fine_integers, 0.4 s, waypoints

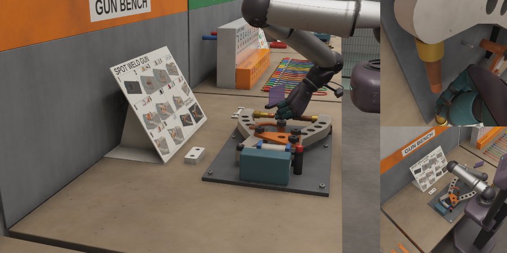R 368 -187 51, 79 -30 -54, -2 86 -50, 0, tips 15 40 125, 17 52 126, 7 43 74, -10 40 66, -21 39 59. Base. Camera 192 1223 487, 31 -89 -32, -95 -32 -1
36782,-18747,5099,-3058,21785,-5784,0,1484,4031,12479,1660,5208,12579,652,4336,7423,-988,4018,6571,-2116,3935,5911,0,0,0

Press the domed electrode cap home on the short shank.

38310,-18811,4937,-3052,21785,-5781,0,1540,4747,12196,1773,4302,12289,652,4341,6990,-986,4065,6226,-2119,3936,5578,-11,3,0
